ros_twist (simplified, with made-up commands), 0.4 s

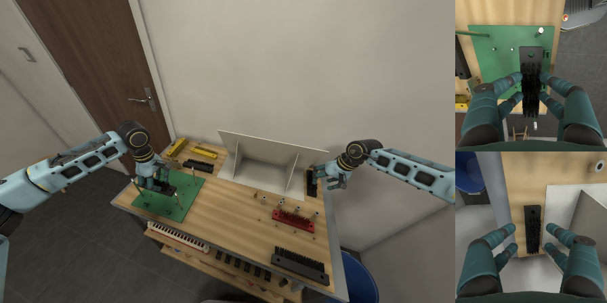R 570 -371 100, 19 11 -98, 27 95 16, 46, tips 19 -31 131, 19 31 131, -19 31 131, -19 -31 131. L 470 294 159, 0 -1 -100, -97 24 0, 24, tips 19 20 130, 19 -21 130, -19 -21 130, -19 20 130. Base. Head 4 41. Camera 138 6 627, 75 5 -66, 7 -100 0

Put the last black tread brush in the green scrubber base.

right_twist: {linear: {x: 0.000, y: 0.000, z: 0.000}, angular: {x: 0.00, y: 0.00, z: 0.00}}
right_gripper: {position: 0.046}
right_thumb: {thumb_x: 0.000, thumb_y: 0.000, thumb_z: 0.000}
right_index: {index_x: 0.000, index_y: 0.000, index_z: 0.000}
right_middle: {middle_x: 0.000, middle_y: 0.000, middle_z: 0.000}
right_ring: {ring_x: 0.000, ring_y: 0.000, ring_z: 0.000}
left_twist: {linear: {x: -0.002, y: -0.001, z: -0.106}, angular: {x: 0.00, y: 0.00, z: 0.00}}
left_gripper: {position: 0.010}
left_thumb: {thumb_x: 0.000, thumb_y: 0.000, thumb_z: 0.000}
left_index: {index_x: 0.000, index_y: 0.000, index_z: 0.000}
left_middle: {middle_x: 0.000, middle_y: 0.000, middle_z: 0.000}
left_ring: {ring_x: 0.000, ring_y: 0.000, ring_z: 0.000}
cmd_vel: {linear: {x: 0.000, y: 0.000}, angular: {z: 0.000}}
head: {pan: 0.00, tilt: 0.00}
